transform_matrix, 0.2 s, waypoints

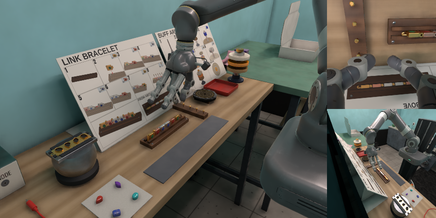R 538 -85 74, 1 11 -99, 5 99 11, 18, tips 0 -22 176, 30 123 159, 0 20 178, -30 122 159. Camera 79 600 473, 54 -69 -48, -79 -61 0
matrix: -0.999 0.053 0.008 0.538 0.053 0.993 0.108 -0.085 -0.003 0.109 -0.994 0.074; gripper: 0.018; thumb: 0.000 -0.022 0.176; index: 0.030 0.123 0.159; middle: 0.000 0.020 0.178; ring: -0.030 0.122 0.159

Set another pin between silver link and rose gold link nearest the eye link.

matrix: -0.997 0.077 0.008 0.544 0.077 0.991 0.106 -0.116 0.000 0.106 -0.994 0.068; index: 0.030 0.125 0.156; middle: 0.000 0.019 0.178; ring: -0.030 0.125 0.157
